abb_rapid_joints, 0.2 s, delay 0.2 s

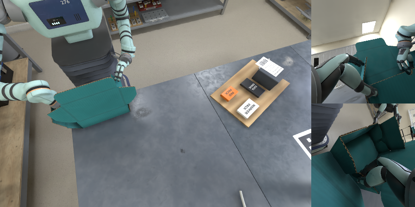R joints 48 40 -46 110 83 -86 -9, 456 -79 801, 26 -18 -95, -2 98 -19, 0, tips 13 33 104, 18 42 105, 3 43 104. L joints -28 8 -12 131 113 -19 -75, 354 134 856, 70 -57 -43, -59 -11 -80, 75, tips 13 4 104, 18 -79 107, 3 -87 105. Torso joints 205. Base. Camera 868 176 1483, -46 14 -88, 31 95 -2
T_ROB_R: MoveAbsJ [48.4,40.3,-45.6,110.2,83.4,-86.5,-9.0], vmax, fine, tool0;
T_ROB_R: g_MoveTo 0.0;
T_ROB_R: Set_thumb [13.0,32.9,104.1];
T_ROB_R: Set_index [18.0,42.1,105.1];
T_ROB_R: Set_middle [3.5,43.2,104.0];
T_ROB_L: MoveAbsJ [-27.5,7.6,-12.0,130.8,112.9,-19.5,-75.0], vmax, fine, tool0;
T_ROB_L: g_MoveTo 75.1;
T_ROB_L: Set_thumb [13.1,4.5,103.6];
T_ROB_L: Set_index [17.6,-79.2,106.5];
T_ROB_L: Set_middle [3.1,-87.3,105.4];
Set_torso [204.7];
Set_base [0.0,0.0,0.0];

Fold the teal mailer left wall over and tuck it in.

T_ROB_R: MoveAbsJ [47.9,39.9,-45.9,109.3,83.0,-86.0,-10.1], vmax, fine, tool0;
T_ROB_R: Set_thumb [16.9,64.6,86.1];
T_ROB_R: Set_index [15.0,21.1,93.1];
T_ROB_R: Set_middle [4.5,35.1,99.9];
T_ROB_L: MoveAbsJ [-25.6,12.8,-13.7,131.1,112.1,-15.5,-74.7], vmax, fine, tool0;
T_ROB_L: g_MoveTo 74.9;
T_ROB_L: Set_thumb [13.0,3.8,103.7];
T_ROB_L: Set_index [17.6,-80.1,106.6];
T_ROB_L: Set_middle [3.1,-87.5,105.3];
Set_base [0.0,-0.2,0.0];
